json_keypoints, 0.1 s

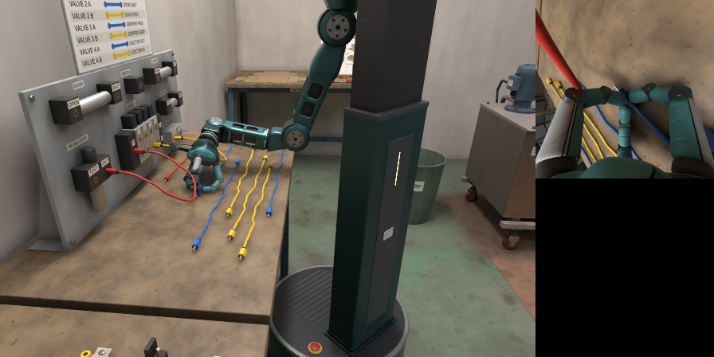R 196 426 810, -45 49 -75, 50 -56 -66, 10, tips 0 -8 135, 14 8 137, -15 9 136. Base. Camera -690 864 1290, 71 -56 -42, -62 -78 -2
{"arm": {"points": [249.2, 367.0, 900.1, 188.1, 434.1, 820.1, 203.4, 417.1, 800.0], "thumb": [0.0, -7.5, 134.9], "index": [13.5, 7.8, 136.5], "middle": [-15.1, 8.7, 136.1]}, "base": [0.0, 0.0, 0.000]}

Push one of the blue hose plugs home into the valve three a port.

{"arm": {"points": [249.1, 367.6, 897.2, 190.5, 432.0, 814.0, 200.6, 420.9, 800.8], "thumb": [0.0, -4.8, 133.2], "index": [5.5, 3.8, 131.5], "middle": [-8.1, 4.7, 131.1]}, "base": [-0.2, 0.0, 0.000]}
